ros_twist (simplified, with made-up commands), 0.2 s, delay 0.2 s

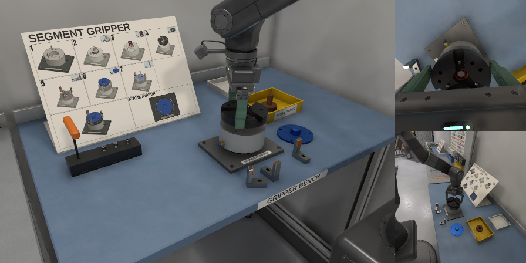R 482 124 110, 0 0 -100, 86 -51 0, 110. Base. Camera -38 579 459, 72 -48 -51, -55 -84 1

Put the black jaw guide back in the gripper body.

twist: {linear: {x: 0.001, y: 0.001, z: -0.038}, angular: {x: 0.00, y: 0.00, z: 0.00}}
gripper: {position: 0.100}
cmd_vel: {linear: {x: 0.000, y: 0.000}, angular: {z: 0.00}}
